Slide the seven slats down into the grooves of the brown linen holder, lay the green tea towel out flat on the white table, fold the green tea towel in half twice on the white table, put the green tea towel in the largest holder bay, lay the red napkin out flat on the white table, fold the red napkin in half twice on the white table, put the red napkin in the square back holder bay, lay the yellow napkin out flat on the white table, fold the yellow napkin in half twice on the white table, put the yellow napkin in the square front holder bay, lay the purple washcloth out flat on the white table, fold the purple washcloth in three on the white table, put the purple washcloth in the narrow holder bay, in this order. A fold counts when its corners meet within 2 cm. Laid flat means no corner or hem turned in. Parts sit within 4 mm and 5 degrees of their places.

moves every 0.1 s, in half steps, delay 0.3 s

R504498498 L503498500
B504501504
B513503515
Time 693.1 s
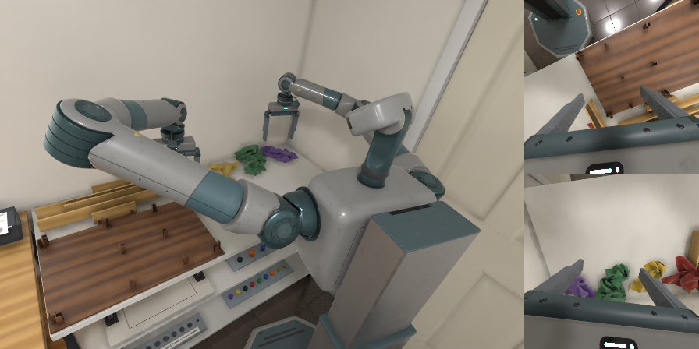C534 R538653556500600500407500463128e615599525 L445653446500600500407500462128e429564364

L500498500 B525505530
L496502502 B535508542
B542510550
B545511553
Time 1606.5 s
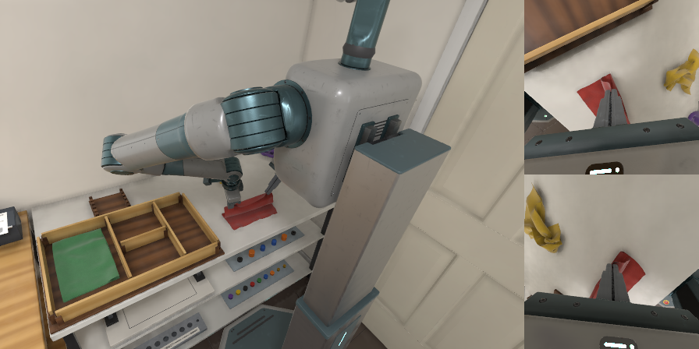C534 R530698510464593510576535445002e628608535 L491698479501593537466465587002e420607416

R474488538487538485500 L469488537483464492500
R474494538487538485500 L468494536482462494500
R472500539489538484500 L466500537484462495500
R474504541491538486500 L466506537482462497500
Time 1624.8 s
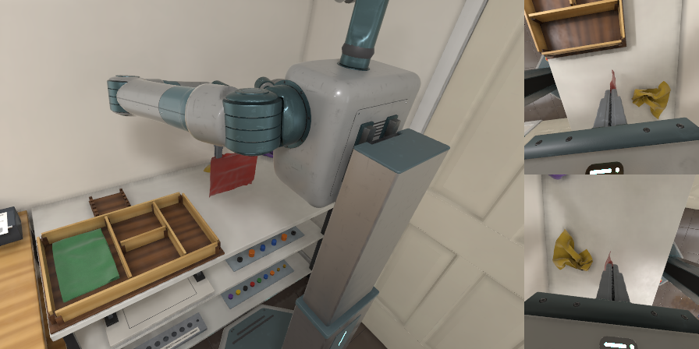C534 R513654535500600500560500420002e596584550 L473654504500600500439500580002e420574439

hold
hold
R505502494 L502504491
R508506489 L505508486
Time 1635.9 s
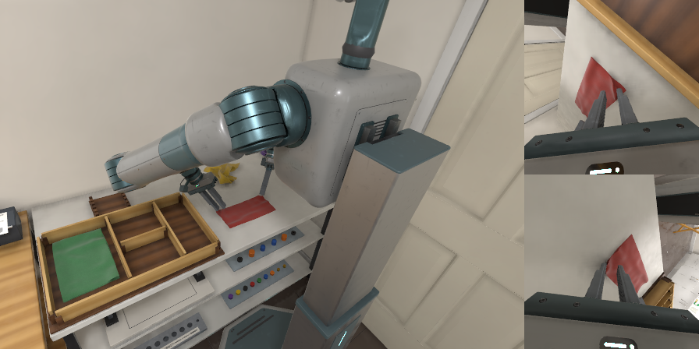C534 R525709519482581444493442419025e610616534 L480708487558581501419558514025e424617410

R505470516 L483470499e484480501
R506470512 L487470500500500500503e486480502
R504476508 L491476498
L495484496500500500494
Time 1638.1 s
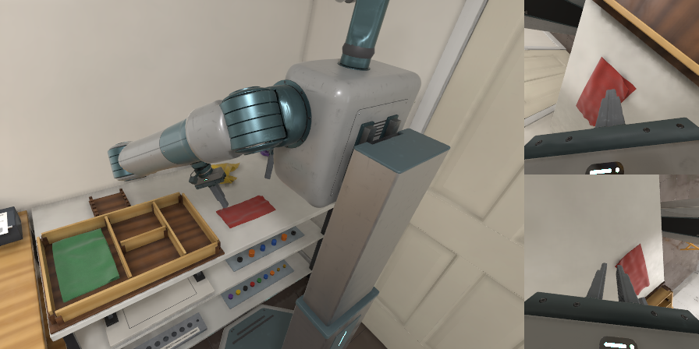C534 R530697537491588453505453412022e611607540 L487705486550586493414550511000e424612417

R518472546515482497500 L500526497
R518472546516482499500 L493522500
R518472546516484499500 L490516500
R515472547516484499500 L487512500
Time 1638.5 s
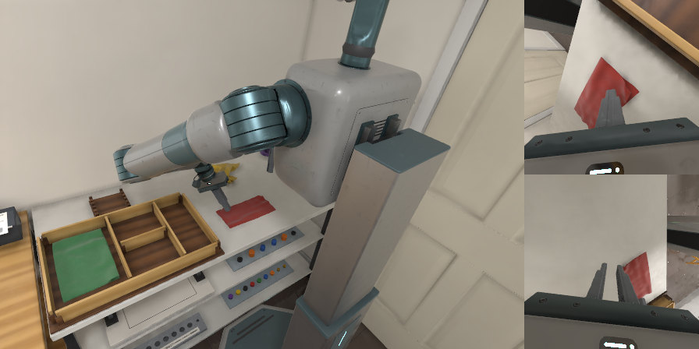C534 R533693546496592460513461409022e610602543 L489709485550586493414550511000e426615418

R516474545514484498500 L484508501
R513476543514484498500 L482504501
R510480536511486498500 L480502500
R509484524508490499500 L478500499
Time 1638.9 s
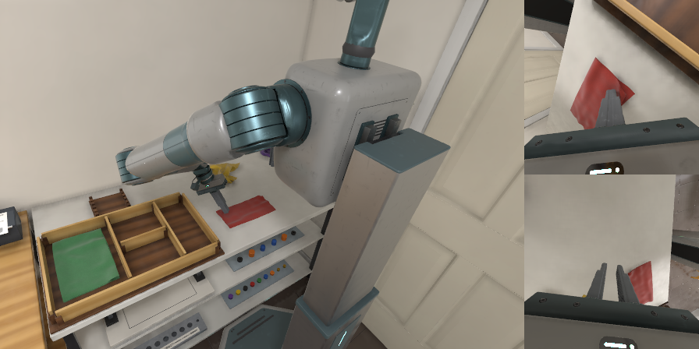C534 R535689553499594467521468408022e611598544 L487712486550586493414550511000e428616418

R506490512 L478500499
R502494504 L477500500
L477500500
L477498500
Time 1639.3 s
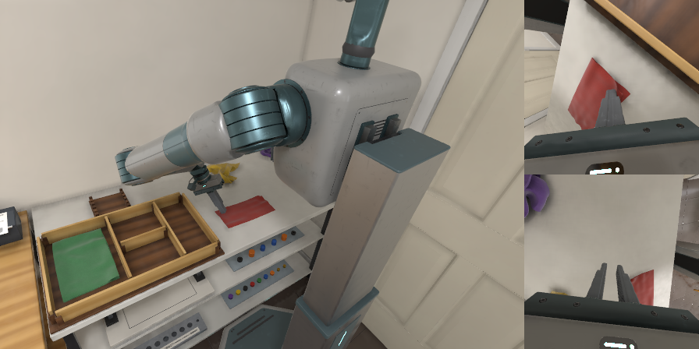C534 R537686560503596474529474408022e611595546 L484713486550586493414550511000e427616418

L477496500
L477492500
L480484500
L483476499
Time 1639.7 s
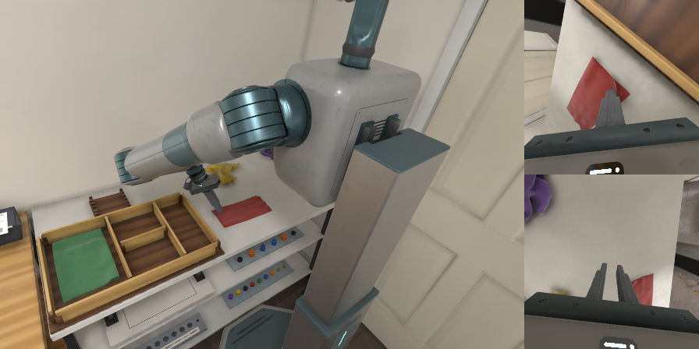C534 R537685561503597474530475408022e611594546 L480713487550586493414550511000e427616417

L486468499e485478503
L487466500
L490470500
L494478498
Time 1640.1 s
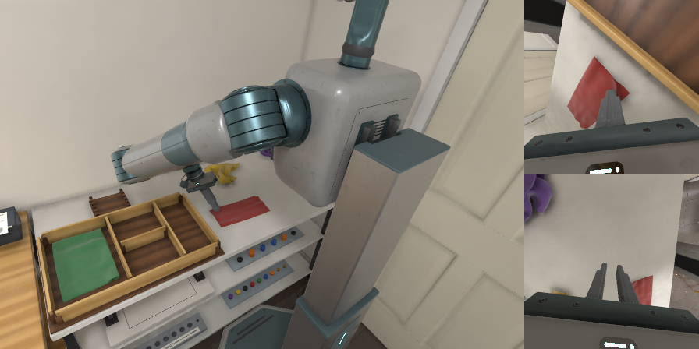C534 R537685561503597474530475408022e611594546 L477711487550587493414550511000e426615417

L496486499
hold
L500496497
hold
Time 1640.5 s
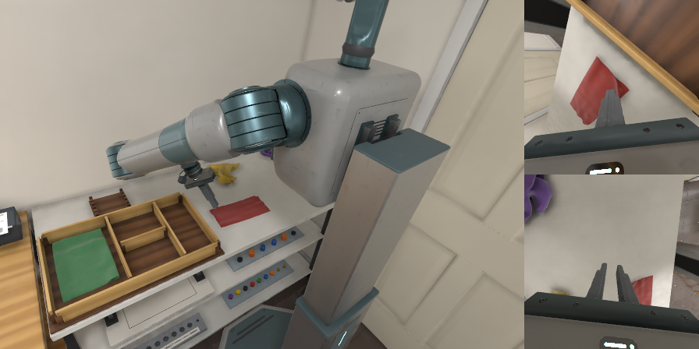C534 R537685561503597474530475408022e611595546 L475706487550587493414550511000e423611416

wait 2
L500498497501500506500
L500500497503500512514
L501500496506502522506
L501502496505504529507
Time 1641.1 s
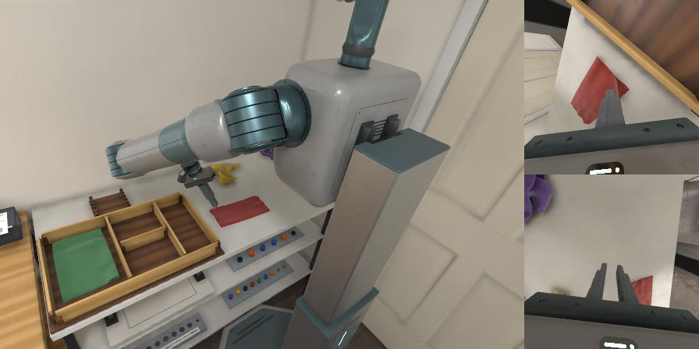C534 R537685561503597474530475408022e611595546 L475706487550587493414550511000e423611416

L501504496506504535500
L499504494507504540504
L499504494508504542500
L498502493508506542504
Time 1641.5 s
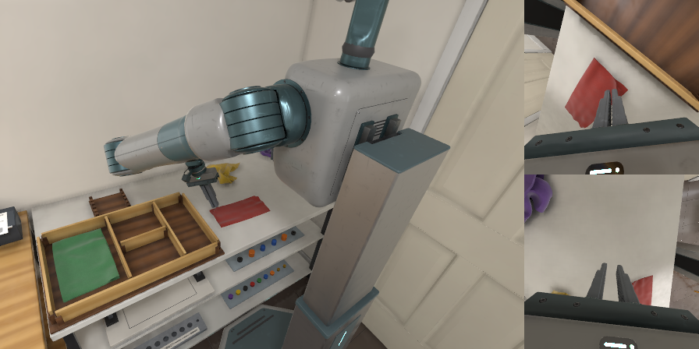C534 R537685561503597474530475408022e611595546 L475706487538592495409538513004e422609417

L498502496508506542500
L498502496507504540500
L500502497506504538500
L498504499506502532500e523500535
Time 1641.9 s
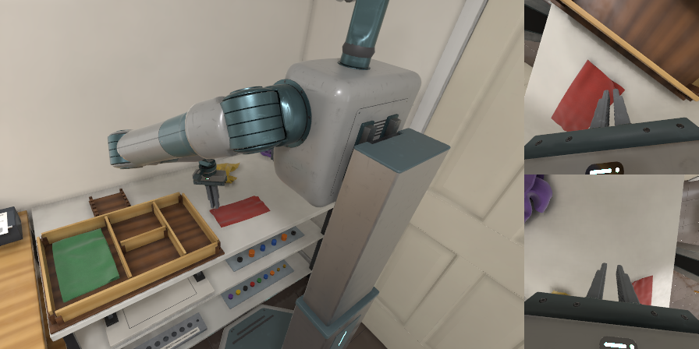C534 R537685561503597474530475408022e611595546 L474707486518598498403518516009e422606421

L500508497504502521500e519502527
L497512498503502512500
L498518496
L498520496
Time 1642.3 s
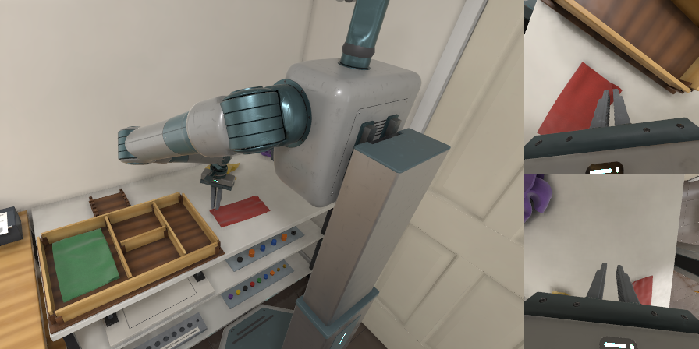C534 R537685561503597474530475408022e611595546 L474708486494600501402494519009e425606427

L500520497
L500520497500500500505
L501518498
L500516497
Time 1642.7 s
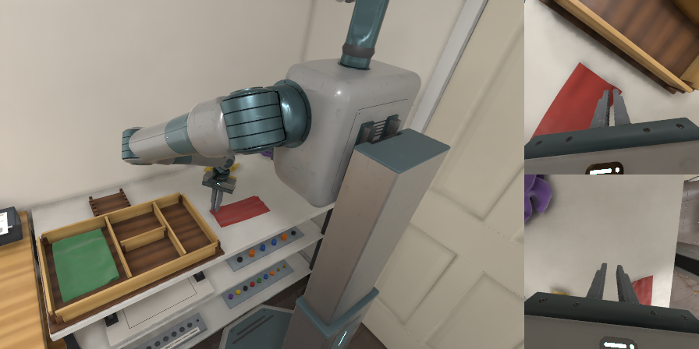C534 R537685561503597474530475408022e611595546 L474711486490599502403490520009e427607429

L500510497
L498506496500500497503
L495504496
L495504496499500494503
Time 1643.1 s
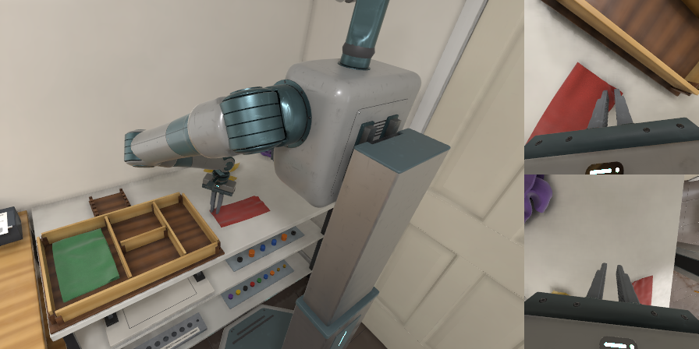C534 R537685561503597474530475408022e611595546 L474714486490599502402490520014e429609429

L494504498
L494504498500500497504
L492504497
L492504497500500497504
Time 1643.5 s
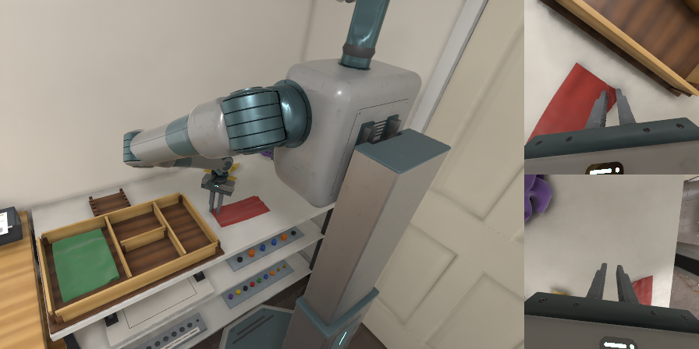C534 R537685561503597474530475408022e611595546 L474714486492600501402492520020e428609428

L491504498
L492504497500498497503
L492502497
L492498497
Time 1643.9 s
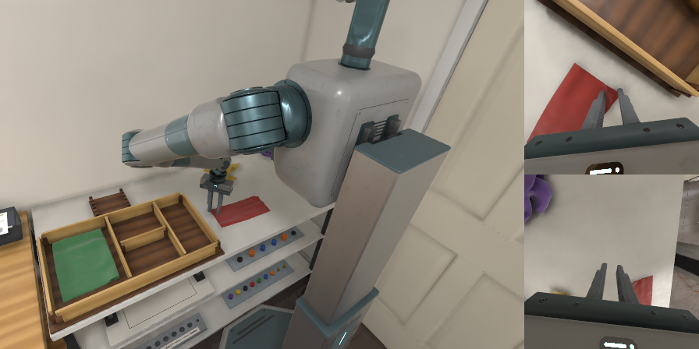C534 R537685561503597474530475408022e611595546 L473715486494600501402494520028e427608427

L492490497
L494478498
L498466499
L500460497500500500504
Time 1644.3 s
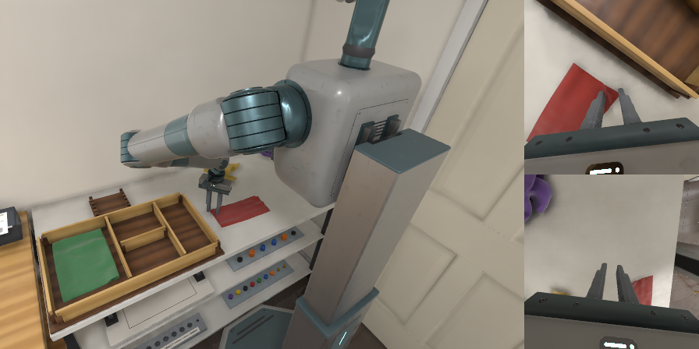C534 R537685561503597474530475408022e611595546 L472714486495600501402495519031e427608427

L501458498
L500460497500500500497
L500468497e491478506
L500476497
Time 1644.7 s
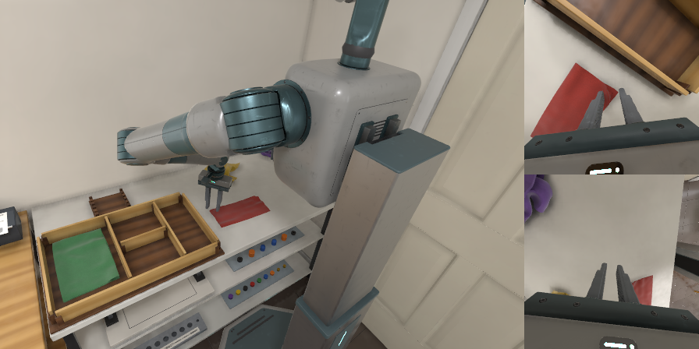C534 R537685561503597474530475408022e611595546 L471709487495600501402495519035e425606426

L498484499
L500492497
hold
hold
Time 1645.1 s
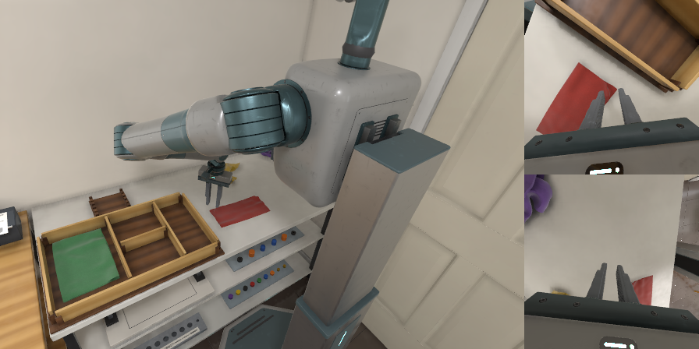C534 R537685561503597474530475408022e611595546 L471704487495600501402495519032e423603427

L504496498500506500500
L508494499500514500503
L516490502498524499500
L524486505498532499500
L530482507500540497500
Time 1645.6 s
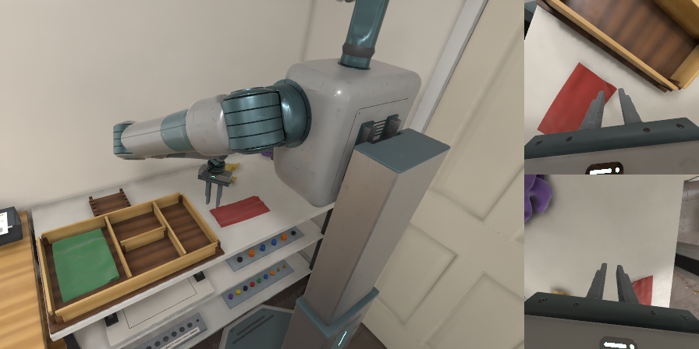C534 R537685561503597474530475408022e611595546 L471704487495600501402495520032e423602427

L534480508500544497504
L535480507500546497500
L535482507498546499500
L535482507498546499500
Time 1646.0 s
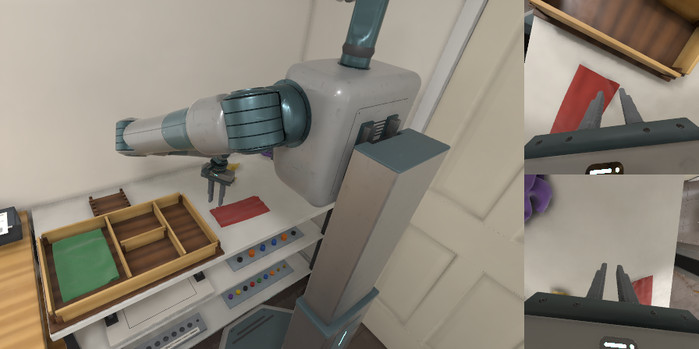C534 R537685561503597474530475408022e611595546 L475702488496600501407496536035e424600430

L534482508498546499504e516478535
L534480508500546497500e515476534
L535482507498546496500
L534484508498546499500
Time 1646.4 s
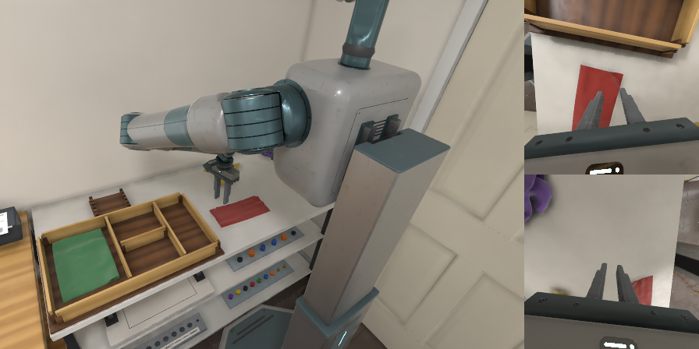C534 R537685561503597474530475408022e611595546 L481699489497600501420497560039e426598434

L534488508498546499504
L536492510498546499500
L534496511500546500500
L536498510500546500500
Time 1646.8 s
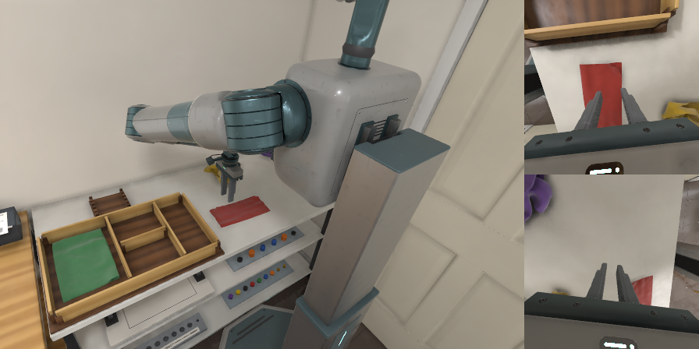C534 R537685561503597474530475408022e611595546 L487696491499600501439499579043e428594440

L534500511500546500504
L534500511500546500500
L534502511500546500500
L534502511501548498500
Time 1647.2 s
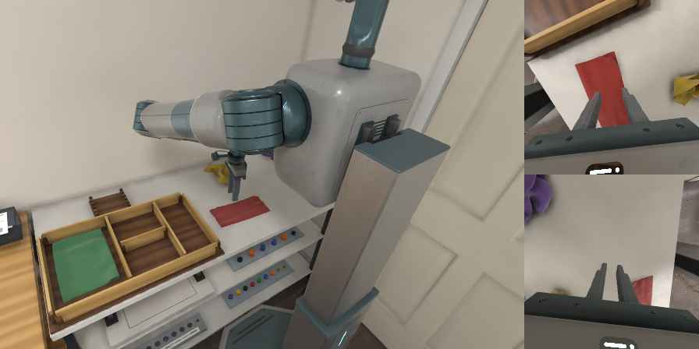C534 R537685561503597474530475408022e611595546 L492696493499600500459499591047e432592445

L534502511501546498504e530490530
L534502511501546498500
L533502513500546500500
L534502511500546500500
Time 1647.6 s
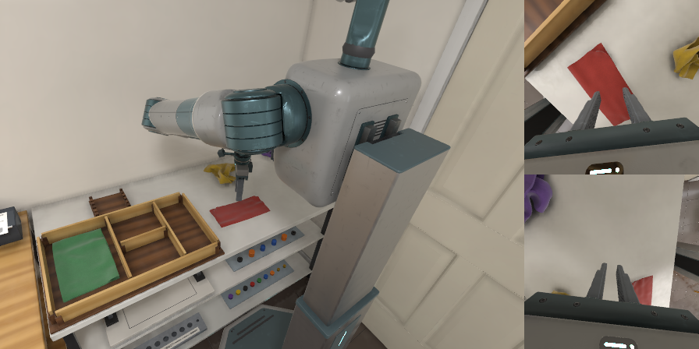C534 R537685561503597474530475408022e611595546 L498696496499600500489500599051e437592450

L534502511500546500503
L533502510500546500500
L533502510500546500500
L533502510500546500500
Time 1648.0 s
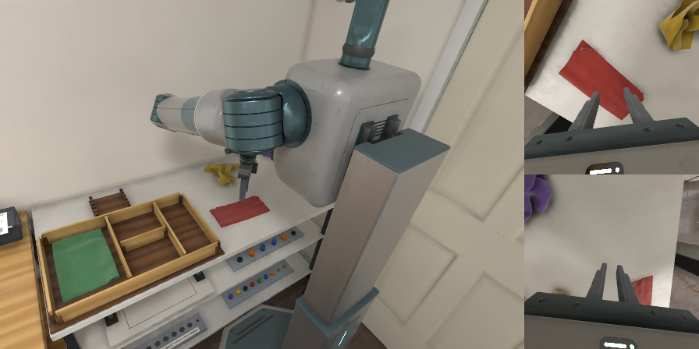C534 R537685561503597474530475408022e611595546 L503697498500600500513500599055e442590455

L534506511500546500503
L533514513500546500500
L534522511500546500500
L533528513500544500500
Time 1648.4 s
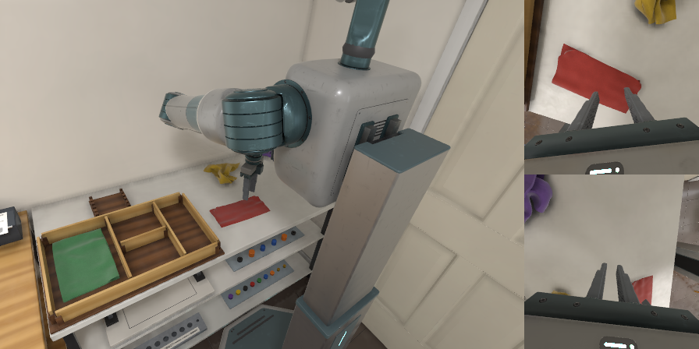C534 R537685561503597474530475408022e611595546 L510698500500600500542500591058e448589459

L533530513502544501500e550512520
L532530511500542503500
L530528510500538503500
L525524507499530502500
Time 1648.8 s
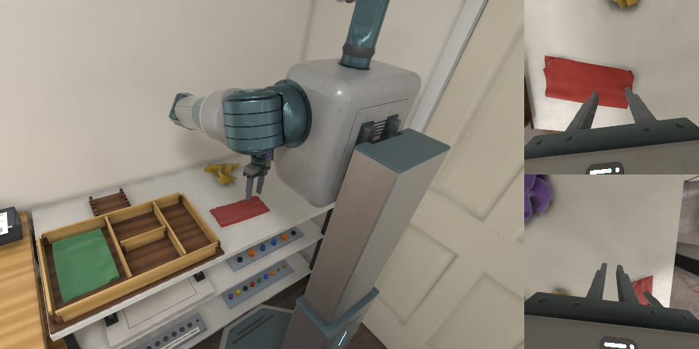C534 R537685561503597474530475408022e611595546 L515700503500600499562501578061e454591462

L518518503500522500500e523526500
L510510500500514500500e511522496
hold
hold
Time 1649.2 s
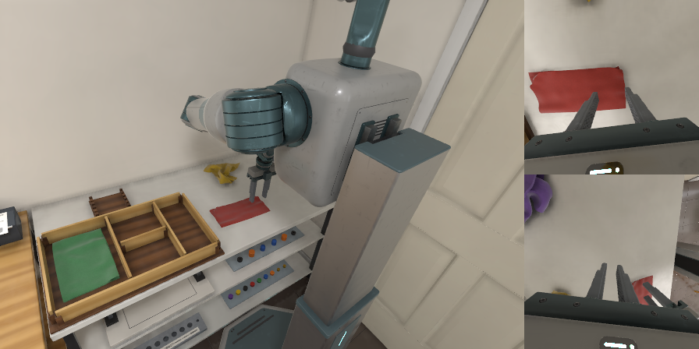C534 R537685561503597474530475408022e611594546 L520706505498600499580502560061e462593465

hold
hold
L501500498
L501504498
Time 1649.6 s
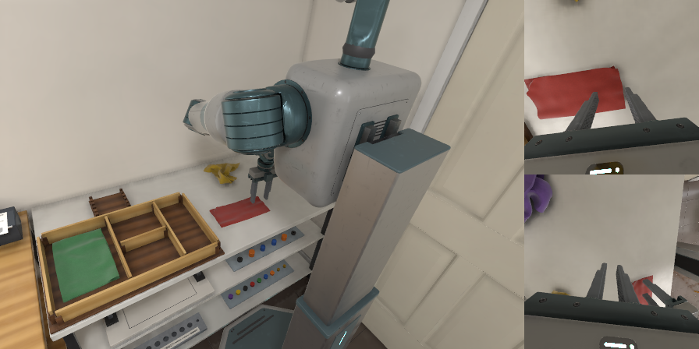C534 R537685561503597474530475408022e611595546 L522708506498600499584502555061e463596465

L501508498
L500514500500500500505
L500518500
L502520501501500498496
L502520501
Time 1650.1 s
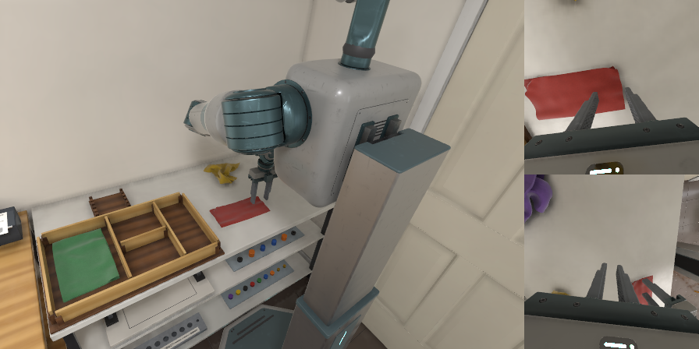C534 R537685561503597474530475408022e611595546 L522709506498600499584502555061e464596465

L502520501502498501500e510526490
L500518500502498501500
L500516500500498500497
L497510500
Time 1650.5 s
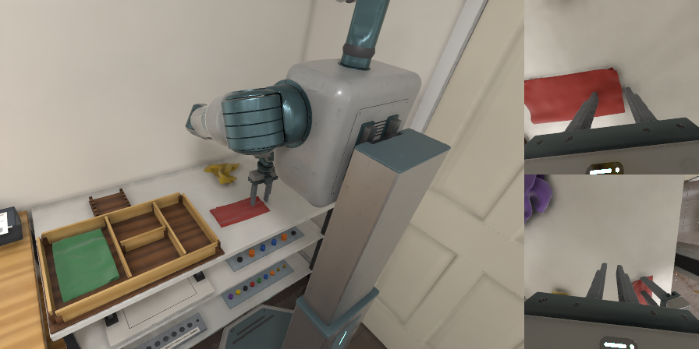C534 R537685561503597474530475408022e611595546 L522712506499600499584501555062e465599464

L497508498500500500496
hold
L495502494502500501497
hold
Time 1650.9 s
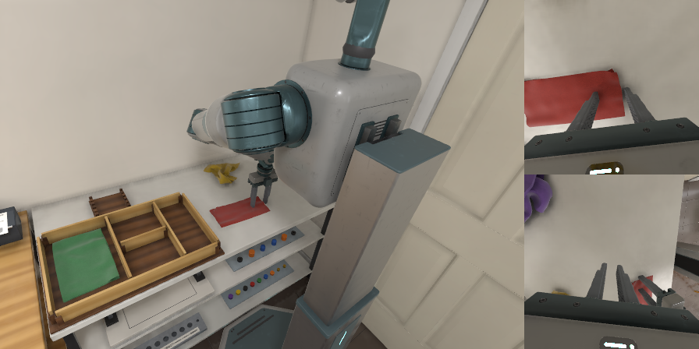C534 R537685561503597474530475408022e611595546 L522715507499600499583502556055e466602463

L493504492500500500497
L493504492
L493504492500500500497
L493504492
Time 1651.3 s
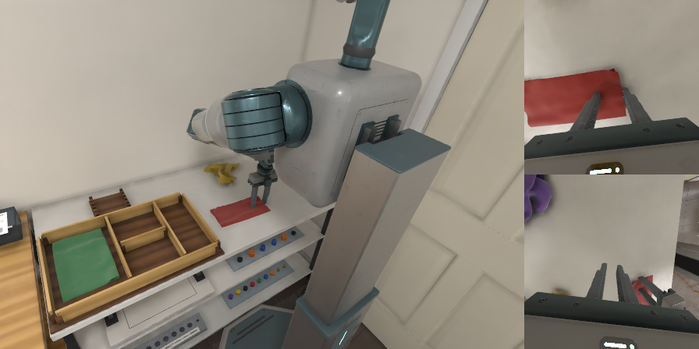C534 R537685561503597474530475408022e611595546 L522715507498600500583502556050e466602463

L495504494500500500497
L493504492
L495504494500500500497
L493504492
